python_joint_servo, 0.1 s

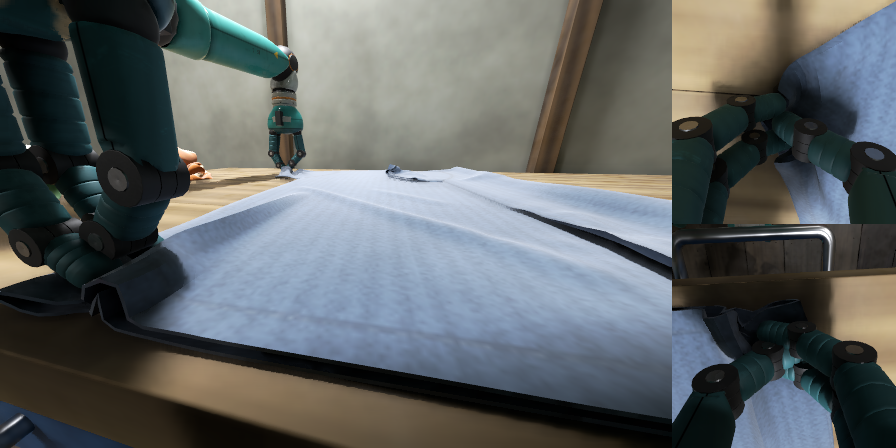R joints 144 10 -79 108 104 -75 25, 213 174 833, -1 5 -100, -22 97 6, 0, tips 0 10 139, 12 -8 141, -12 -6 141. L joints 118 64 -81 42 -83 92 -73, 673 414 836, 0 2 -100, 23 -97 -1, 0, tips 0 1 141, 12 -7 145, -12 1 142. Torso joints 312. Base. Head 25 18. Camera 171 39 878, 86 40 -31, 42 -91 0
right.servo_j([2.521, 0.173, -1.377, 1.884, 1.823, -1.313, 0.437])
right.gripper.move(0.000)
right.move_thumb(0.000, 0.010, 0.139)
right.move_index(0.012, -0.008, 0.141)
right.move_middle(-0.012, -0.006, 0.141)
left.servo_j([2.067, 1.118, -1.412, 0.731, -1.445, 1.614, -1.266])
left.gripper.move(0.000)
left.move_thumb(0.000, 0.001, 0.141)
left.move_index(0.012, -0.007, 0.145)
left.move_middle(-0.012, 0.001, 0.142)
torso.move(0.312)
base.move(0.000, 0.000, 0.000)
head.move(0.436, 0.313)

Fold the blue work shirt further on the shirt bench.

right.servo_j([2.525, 0.171, -1.370, 1.875, 1.832, -1.322, 0.432])
right.move_thumb(0.000, -0.003, 0.144)
right.move_index(0.012, 0.005, 0.145)
right.move_middle(-0.012, 0.005, 0.145)
left.servo_j([2.069, 1.114, -1.412, 0.726, -1.444, 1.618, -1.267])
left.move_thumb(0.000, -0.018, 0.128)
left.move_index(0.012, 0.015, 0.134)
left.move_middle(-0.012, 0.014, 0.135)
head.move(0.434, 0.313)
